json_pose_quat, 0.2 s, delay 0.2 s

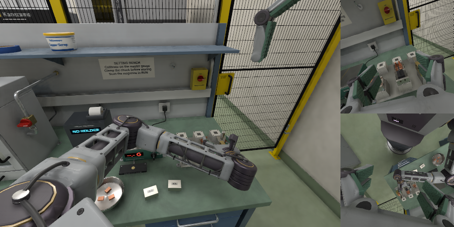R 351 28 610, 0 0 -100, 0 100 0, 112. L 623 200 196, 74 60 -32, 63 -77 1, 95. Camera 98 56 653, 67 52 -52, 61 -79 0
{"right": {"position": [0.351, 0.028, 0.610], "rotation": [0.001, 0.000, -1.000, 0.001], "gripper": 0.112}, "left": {"position": [0.623, 0.200, 0.196], "rotation": [0.194, -0.764, -0.274, -0.551], "gripper": 0.095}}

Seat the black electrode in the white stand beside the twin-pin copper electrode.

{"right": {"position": [0.351, 0.028, 0.611]}, "left": {"position": [0.615, 0.192, 0.225], "rotation": [0.178, -0.780, -0.266, -0.537]}}
